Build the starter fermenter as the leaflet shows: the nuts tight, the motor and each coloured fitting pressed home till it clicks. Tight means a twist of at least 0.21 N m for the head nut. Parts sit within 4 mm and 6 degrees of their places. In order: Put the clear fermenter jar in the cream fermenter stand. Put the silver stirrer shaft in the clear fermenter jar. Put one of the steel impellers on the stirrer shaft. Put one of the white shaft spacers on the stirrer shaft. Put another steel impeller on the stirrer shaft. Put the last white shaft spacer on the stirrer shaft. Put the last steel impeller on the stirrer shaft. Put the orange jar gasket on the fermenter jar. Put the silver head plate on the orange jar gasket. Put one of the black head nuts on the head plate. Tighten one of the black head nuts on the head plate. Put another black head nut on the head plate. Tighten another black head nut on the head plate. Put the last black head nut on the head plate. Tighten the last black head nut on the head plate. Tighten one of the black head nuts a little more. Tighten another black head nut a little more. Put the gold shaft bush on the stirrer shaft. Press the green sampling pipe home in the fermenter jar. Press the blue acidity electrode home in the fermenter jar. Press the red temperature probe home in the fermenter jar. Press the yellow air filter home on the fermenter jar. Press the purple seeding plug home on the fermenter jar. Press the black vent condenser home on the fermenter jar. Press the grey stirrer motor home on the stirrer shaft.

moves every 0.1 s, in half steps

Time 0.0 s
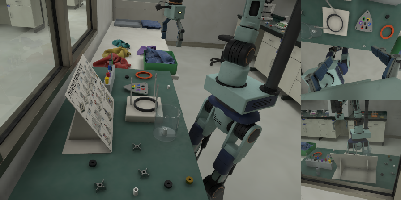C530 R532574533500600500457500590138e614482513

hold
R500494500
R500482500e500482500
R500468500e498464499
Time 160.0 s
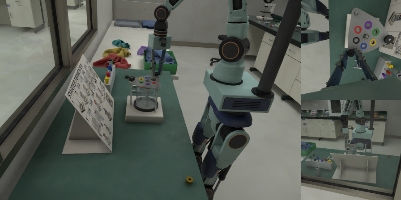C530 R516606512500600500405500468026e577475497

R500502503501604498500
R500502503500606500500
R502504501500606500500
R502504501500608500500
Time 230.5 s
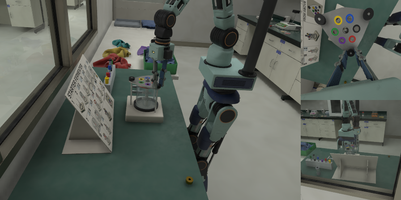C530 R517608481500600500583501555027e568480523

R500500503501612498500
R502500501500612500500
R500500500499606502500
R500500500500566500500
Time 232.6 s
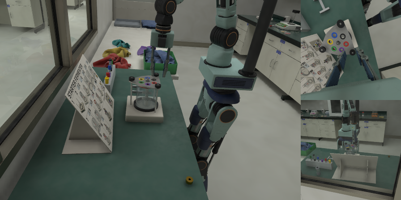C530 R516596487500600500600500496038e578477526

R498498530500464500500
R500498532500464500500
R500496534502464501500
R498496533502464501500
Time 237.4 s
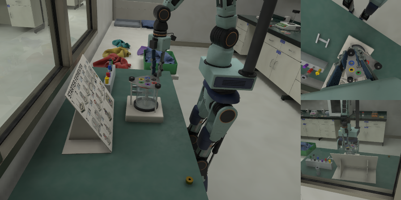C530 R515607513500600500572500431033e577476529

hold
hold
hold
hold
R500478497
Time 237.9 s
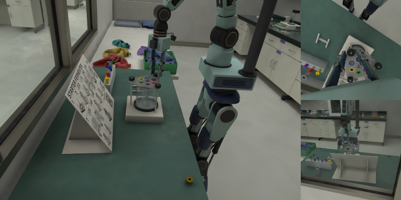C530 R516607513500600500572500431038e577476529

R498456496
R493454495501490498500
R486462495501476498500
R480474490500468500500
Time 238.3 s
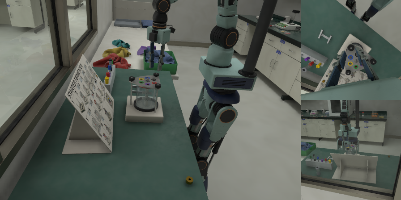C530 R513597512500600500580500439038e581475531

R475482487500466500500
R474492484500466500500
R470496484500464500500
R470496484500464500500
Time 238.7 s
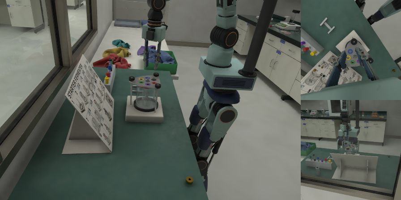C530 R507595508500600500593500463038e578476529

R467496484500464500500
R467498481500466500500
R468500482500466500500
R470500481500464500500
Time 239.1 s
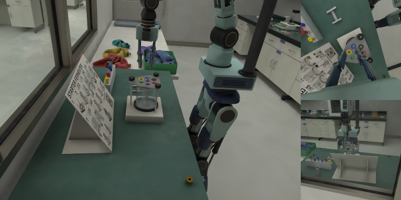C530 R500595504501600501599499489038e572478527

R470498481499464502500
R471500482499464502500
R472500485500466500500e474510501
R468502482500464500500
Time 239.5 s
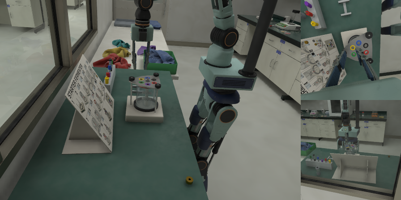C530 R494595501500600501599499516038e566481526

R466506483499464502500
R468510480499464502500
R472512480500464500500
R476516485500468500500
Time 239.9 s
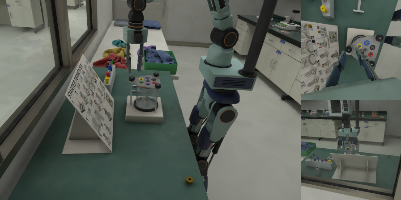C530 R487597496500600501591499542038e559484524

R481522489499472502500
R489534495499484502500
R494542498
R500538500500500500500
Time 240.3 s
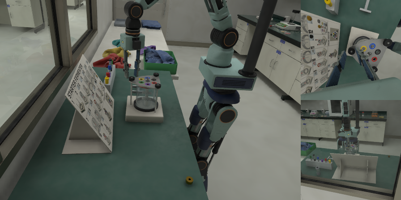C530 R485605495500600500586500551038e554487523

R503524500
R504512501
R502504501
hold
hold
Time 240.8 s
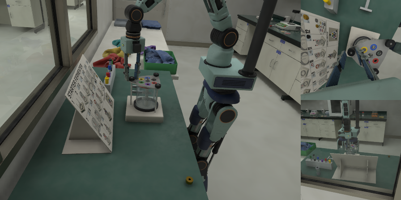C530 R485607495500600500586500551038e553488523

R500500500500458500500
R500500500500416500500
R500500500500400500500
R500500500500400500500
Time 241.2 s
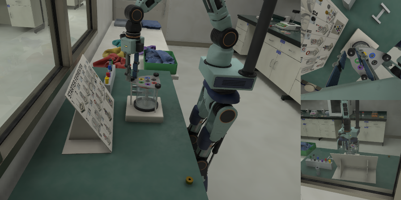C530 R485607496500600500551500586038e552488526

R500500500500402500500
R502500501500408500500
R502500501500434500500
R500500500500468500462
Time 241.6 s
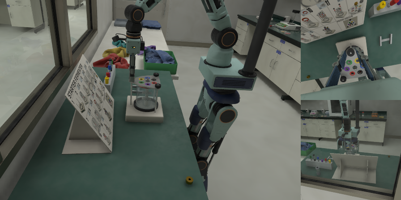C530 R486607496499600500489500599038e550488530

hold
R498500499500512500500
R500500500500550500500
R500500500500586500500
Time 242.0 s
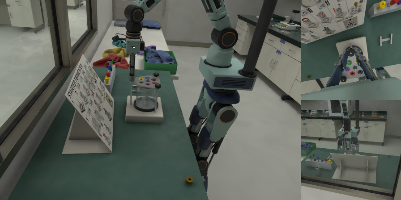C530 R485607496500600500501500600027e551488529

R500500500500602500500
R501500498500608500500
R500498497500608500500
R498498499500606500500
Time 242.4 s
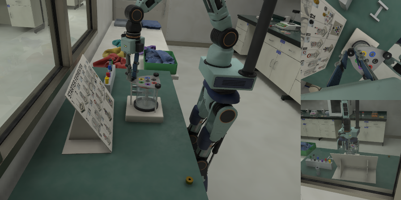C530 R486607496500600500571500570026e552488524

R498498499500608500500e507498483
R500500497500608500500
R500500497502608501500
R498500499502610501500
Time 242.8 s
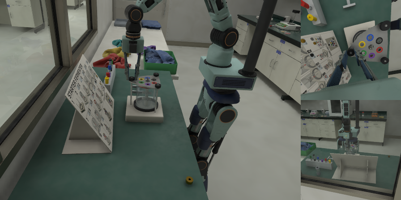C530 R486607496500600501600500498027e554488519

R498500499500608500500
R500500500499602502500
R500500500500564500500
hold
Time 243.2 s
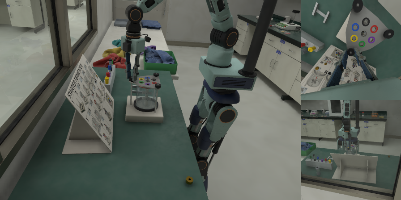C530 R485607495500600500577500437027e556488515

hold
hold
R502500501500502500514
R502500501500502500511
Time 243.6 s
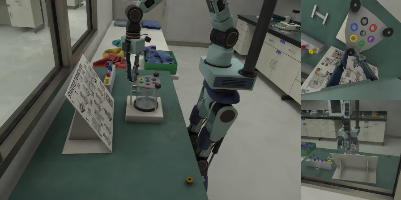C530 R485607495501600500576500435031e556488515

hold
hold
hold
hold
R500476500
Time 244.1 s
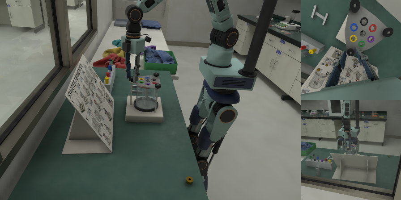C530 R486607495501600500576500435038e556488515

R501454496500498500500
R513452478500486500500
R526466453500474500506
R535490434500468500500
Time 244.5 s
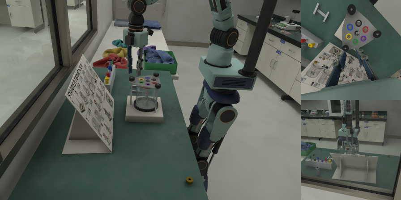C530 R489598488500600500584500445040e561485515

R539514425500464500500
R539528425500464500500
R537530423500464500500
R538530426500464500500
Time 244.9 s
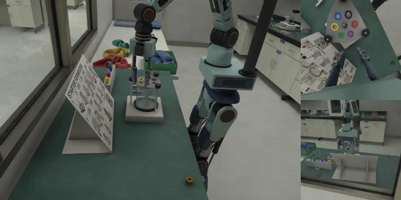C530 R498604472500600501595500470044e562486510

R541528426500462500500
R542526427500462500500
R542528427500464500500
R539526425498464499500
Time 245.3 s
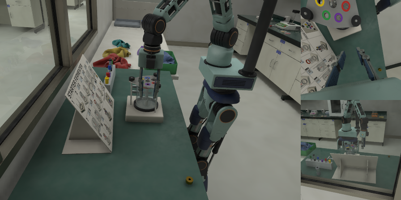C530 R507610456500600501600500498044e562489503

R539526425498464499500
R541524429499464502500
R545524429499462502500
R545526429498462499500e494522471
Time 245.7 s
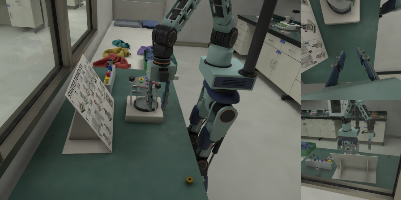C530 R516615440500600501596500526044e562494496

R542526427498464499500e493526468
R541526429500464500500e497528463
R545526426500464500500
R543528430497464500500
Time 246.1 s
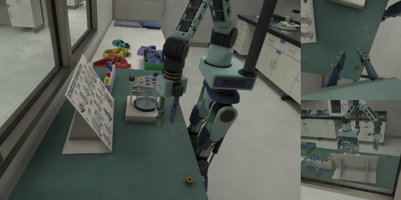C530 R525621424500600501586499552044e560500487

R542530431497464500500
R540530430498462499500
R539528427500462500500
R538526426499464502500
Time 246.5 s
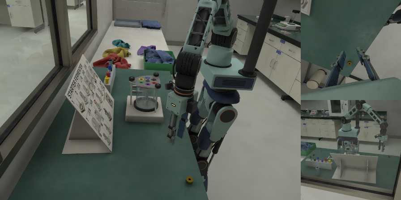C530 R534627408500600501568499574044e561509478

R539524427497464500500
R539526427498464499500
R538528429500464500500
R535534434499464502500
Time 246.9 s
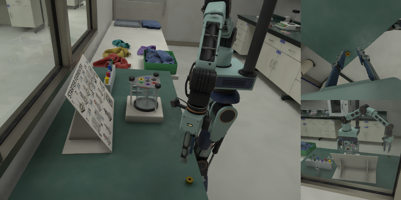C530 R542633393500600501545499589044e563521468

R532538444497468500500
R522540462497478500500
R511534478498488499500
R504520491498494499500
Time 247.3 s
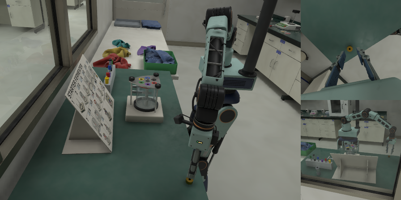C530 R546641385500600501531499595044e565532462

hold
hold
R499500502
R499504502
